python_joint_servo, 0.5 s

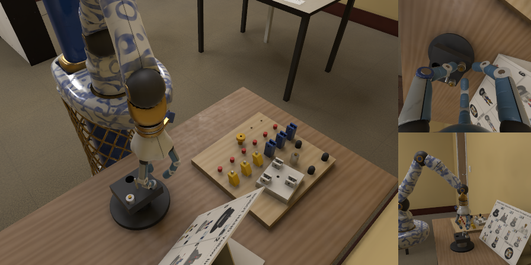R joints 10 23 -6 113 -2 43 -10, 465 -120 119, 1 -6 -100, 100 -6 1, 33, tips 0 -25 146, 21 12 146, -21 13 146. Torso joints 571. Base. Camera 873 -322 704, -54 45 -71, 66 75 -2
arm.servo_j([0.170, 0.405, -0.098, 1.967, -0.030, 0.751, -0.182])
arm.gripper.move(0.033)
arm.move_thumb(0.000, -0.025, 0.146)
arm.move_index(0.021, 0.012, 0.146)
arm.move_middle(-0.021, 0.013, 0.146)
torso.move(0.571)
base.move(0.000, 0.000, 0.000)

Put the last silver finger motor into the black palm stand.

arm.servo_j([-0.043, 0.477, -0.025, 1.780, -0.040, 0.882, 0.014])
arm.gripper.move(0.034)
arm.move_index(0.022, 0.013, 0.146)
arm.move_middle(-0.022, 0.013, 0.146)
